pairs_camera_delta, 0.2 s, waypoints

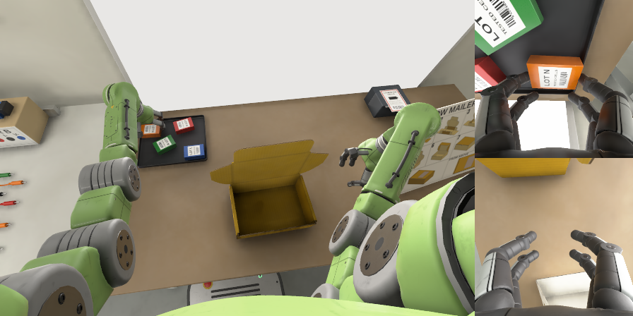R 363 48 733, -17 51 84, -14 -86 49, 53, tips 18 -34 147, 18 35 146, -18 35 146, -18 -35 147. L -349 -134 923, -3 18 98, -99 9 -5, 71, tips 18 44 147, 18 -43 147, -18 -34 146, -18 33 146. Base. Camera 1509, 0 -50 -87

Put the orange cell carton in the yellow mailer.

R: position x=+0 y=+0 z=+0 grip=-1 thumb thumb_x=+0 thumb_y=-1 thumb_z=+0 index index_x=+0 index_y=+0 index_z=+0 middle middle_x=+0 middle_y=+0 middle_z=+0 ring ring_x=+0 ring_y=+0 ring_z=+0 | L: position x=+1 y=-2 z=-3 rotation rx=+0.0 ry=+0.1 rz=-0.1 grip=-15 thumb thumb_x=+0 thumb_y=-5 thumb_z=+0 index index_x=+0 index_y=+6 index_z=+0 middle middle_x=+0 middle_y=-3 middle_z=+1 ring ring_x=+0 ring_y=+3 ring_z=+1 | base forward=+0 left=+0 turn_left=+0.0
